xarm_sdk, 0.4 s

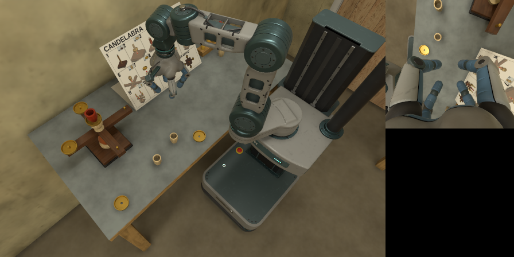R 323 -340 233, 0 0 -100, -45 -89 0, 58, tips 0 -38 158, 38 0 158, 0 38 158, -38 0 158. Base. Camera 688 142 938, -37 -36 -86, -71 70 1
arm.set_servo_cartesian([322.8, -339.9, 233.5, 180.0, 0.0, -26.9])
arm.set_gripper_position(306)
arm.move_thumb(0.0, -38.3, 157.9)
arm.move_index(38.3, 0.0, 157.5)
arm.move_middle(0.0, 38.4, 157.5)
arm.move_ring(-38.4, 0.0, 157.6)
base.move(0.0, 0.0, 0.0)

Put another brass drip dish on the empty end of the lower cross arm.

arm.set_servo_cartesian([316.0, -301.2, 186.7, 180.1, 0.1, -26.3])
arm.move_thumb(0.0, -38.4, 157.9)
arm.move_index(38.4, 0.0, 157.5)
arm.move_middle(0.0, 38.5, 157.5)
arm.move_ring(-38.6, 0.0, 157.6)
base.move(0.2, 0.0, 0.0)
